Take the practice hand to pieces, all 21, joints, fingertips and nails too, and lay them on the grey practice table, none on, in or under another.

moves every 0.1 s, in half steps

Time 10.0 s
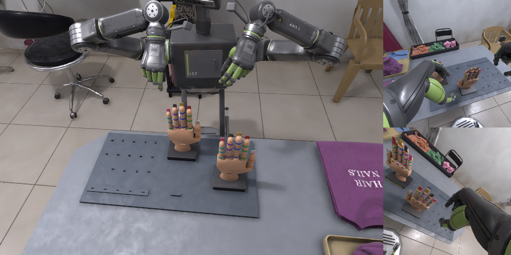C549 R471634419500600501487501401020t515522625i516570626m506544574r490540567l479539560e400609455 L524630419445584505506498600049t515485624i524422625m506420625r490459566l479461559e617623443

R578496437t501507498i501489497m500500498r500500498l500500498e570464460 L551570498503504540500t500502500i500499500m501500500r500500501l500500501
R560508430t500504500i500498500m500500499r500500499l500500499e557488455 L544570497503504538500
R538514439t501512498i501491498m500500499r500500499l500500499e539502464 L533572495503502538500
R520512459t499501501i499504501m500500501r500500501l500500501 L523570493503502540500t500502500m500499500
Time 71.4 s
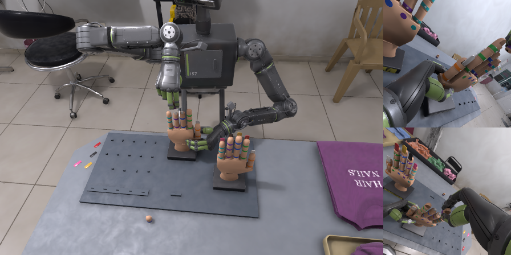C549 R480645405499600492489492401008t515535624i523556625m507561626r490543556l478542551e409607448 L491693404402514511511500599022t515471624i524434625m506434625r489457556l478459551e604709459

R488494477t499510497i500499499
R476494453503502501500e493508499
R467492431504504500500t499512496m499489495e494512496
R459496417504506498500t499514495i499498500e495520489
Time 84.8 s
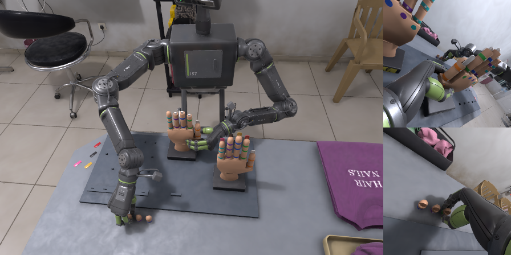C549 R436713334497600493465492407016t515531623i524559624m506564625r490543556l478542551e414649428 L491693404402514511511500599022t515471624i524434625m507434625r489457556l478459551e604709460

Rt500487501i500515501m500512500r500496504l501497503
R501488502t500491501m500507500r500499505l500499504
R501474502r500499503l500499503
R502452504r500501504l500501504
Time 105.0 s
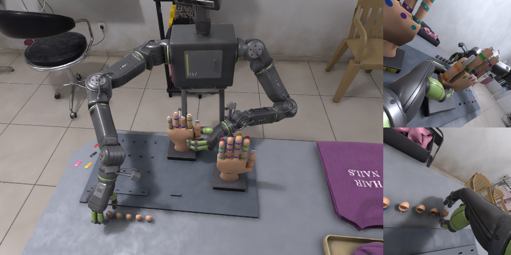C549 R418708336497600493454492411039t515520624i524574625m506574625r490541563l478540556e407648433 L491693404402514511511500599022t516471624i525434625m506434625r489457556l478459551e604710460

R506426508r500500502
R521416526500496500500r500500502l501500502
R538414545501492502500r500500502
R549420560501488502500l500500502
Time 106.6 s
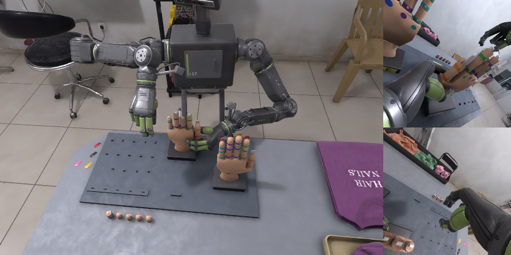C549 R462650386499600491485491402039t515520624i524573625m506574625r490540566l479539560e399618449 L491693404402514511511500599022t516471624i525434625m506434625r489457556l478459551e604709460

R570474581502492499500
R570490579
R565504573501496502500
R550510557
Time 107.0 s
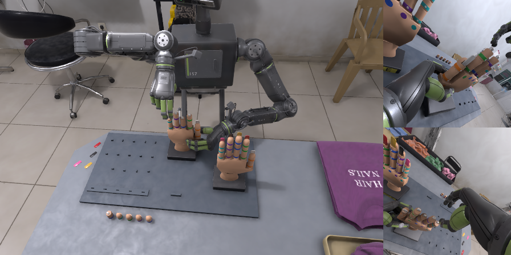C549 R477649401498600492489491401039t515520624i524573625m506574625r490540566l479539560e405610448 L492693404402514511511500599022t516471624i525434625m506434625r489457556l478459551e604709460

R534510540
R515504520
R506500508
hold
hold
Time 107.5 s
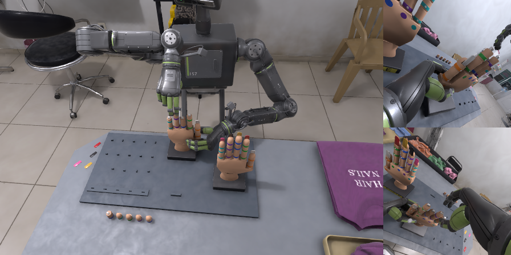C549 R480650405499600492489492401039t515520624i524573625m506574625r490540566l479539560e408608447 L492693404402514511511500599022t516471624i525434625m506434625r489457556l478459551e604709459

R502522504t500505500i500495500m500494500
R502542506t500511500i500489500m500488500
R502542504t500511500i500489500m500488500
R501528502499500498500t500510500i500489500m500489500
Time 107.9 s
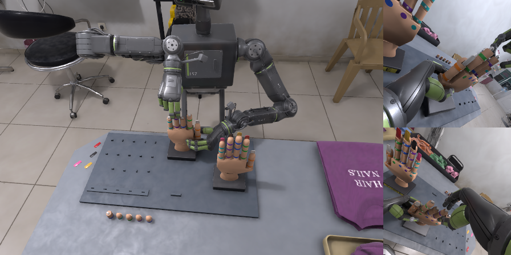C549 R480657405499600492489492401021t515528624i524564625m507564626r490540566l479539560e408611445 L492693404402514511511500599022t516471624i525434625m506434625r489457556l478459551e604709459

R499514503t500505500i500496500m500497499
Ri500496500m500501499 Lm499515494
Rt500504498i499499499m499495498l500500499
Rt502515494i498493497m499488496r500500497l500500498
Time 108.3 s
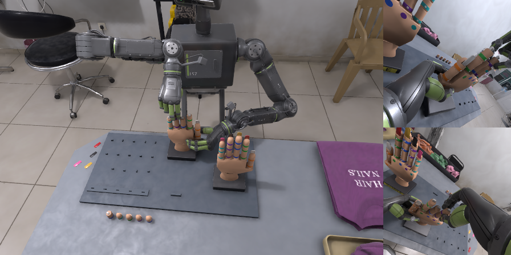C549 R480659405499600492489492401012t515533624i523559625m506562625r490540566l479539559e408612445 L492693404402514511511500599022t516471624i525434625m506434625r489457556l478459551e604709460

Rt502519493i498491497m499486495l501500497
R501498502i499492497r500500497
Ri499492497r500500497l501501497
Rt502519493r500500497
Rr500500497l500500498
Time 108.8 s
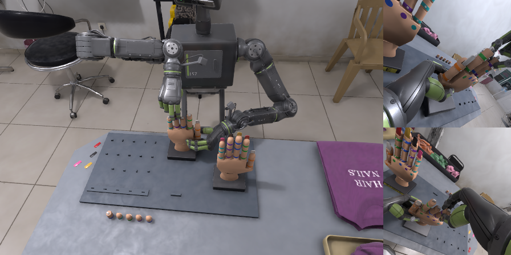C549 R480659405499600492489492401009t515534623i523556624m506560625r490540561l479540555e408612445 L492693404402514511511500599022t516471624i525434625m506434625r489457556l478459551e604709460

Rt501519493r500501497l500500498
hold
Ri499494498r500501497l500501498
hold
hold
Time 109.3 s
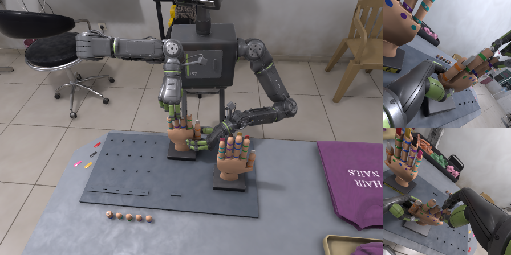C549 R480659405499600492489492401009t515534623i523557624m506560625r490541557l478540552e408612445 L492693404402514511511500599022t516471624i525434625m506434625r489457556l478459551e604709460

R501494502t501518494r500501499l500501499
R501490502e502490506
R501488502
R499484503t501520492i499492497m500486494r500502499
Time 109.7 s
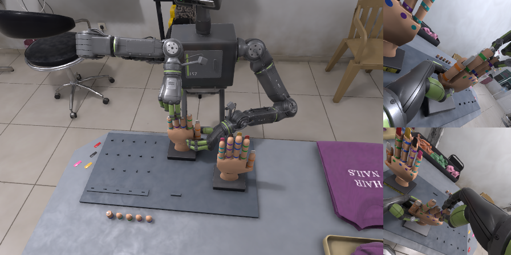C549 R480659405499600492489492401009t515534624i523557624m506561626r490542556l478541551e408611446 L492693404402514511511500599022t516471624i525434625m506434625r489457556l478459551e604709460

R499482503t501521491m500485493
R502480504t501523490i498490496m499483492
R502478504t501522492i498491497m499484493
R501480502t500517494i498493498m499486494
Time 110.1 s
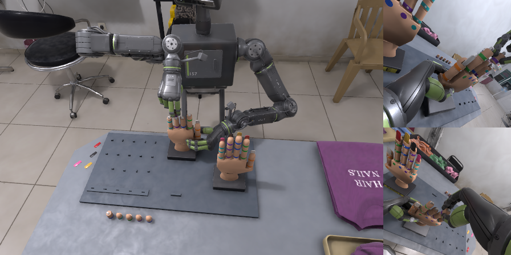C549 R480655405499600492489492401009t515534624i523556624m507560626r490543556l478541551e408610446 L492693404402514511511500599022t516471624i525434625m506434625r489457556l478459551e604709460

R499474503t500513496i499496499m500488495
R499468503t500513496m499489496
R501476502t500512496i500497499m499490496
Rt500512496i500498499
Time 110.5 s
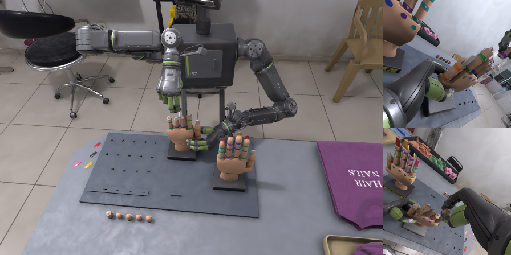C549 R481650405499600492489492401010t515533624i524556625m506560626r490543556l478541551e408608447 L492693404402514511511500599022t516471624i525434625m506434625r489457556l478459551e604709460

Rt499511497
R499500503t499510497
R496500502t499511497
R485496489502502499500
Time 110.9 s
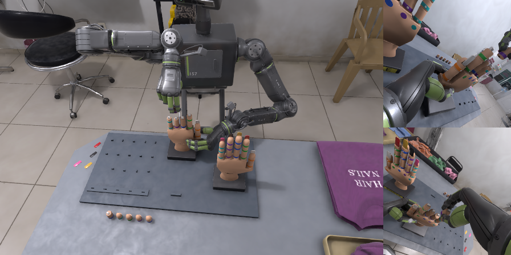C549 R480650405499600492489492401010t515533624i524556624m506560626r490543556l478541551e408608447 L492693404402514511511500599022t516471624i525434625m506434625r489457556l478459551e604709460

R471494473503504501500
R453492455503506501500
R439492441504508498500
R429494432504508498500
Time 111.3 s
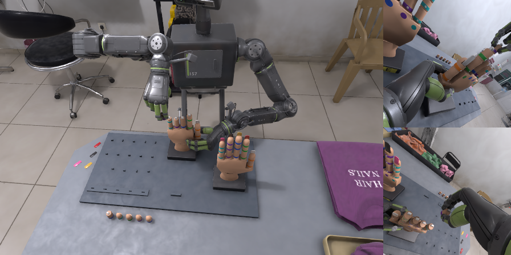C549 R469649394500600495484495401010t515533624i524556624m506560626r490543556l478541551e404612449 L492693404402514511511500599022t516471624i525434625m506434625r489457556l478459551e604709460

R425498429504508498500
R424506427502510499500t500513496m500490495e481522506
R425516429501512502500t500514495i499497499m500489494
R429530434500512500500t500516495i499496499
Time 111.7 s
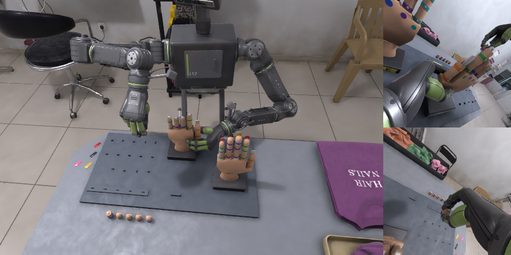C549 R452652379499600498476498403010t515533624i524556624m507560626r490543556l478541551e399618449 L492693404402514511511500599022t516471624i525434625m506434625r489457556l478459551e604709460

R432540435498512501500m499488495
R435552438496512502500t500517494i499495498m499487494
R439558441496512502500
R440562443496512502500t500516494
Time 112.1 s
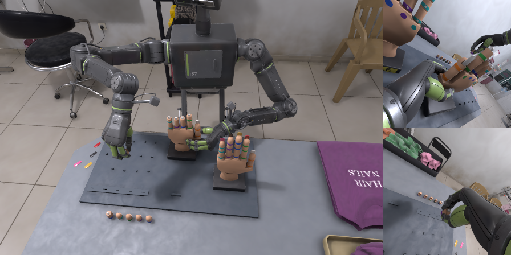C549 R438664365498600497468497405009t515534624i524556624m507560626r490543556l478541551e397625448 L491693404402514511511500599022t516471624i525434625m506434625r489457556l478459551e604709460

R440562443496512502500i499497499
R441562442496512500500
R441562442496512500500
R441562442496512502500t500517494i499495499
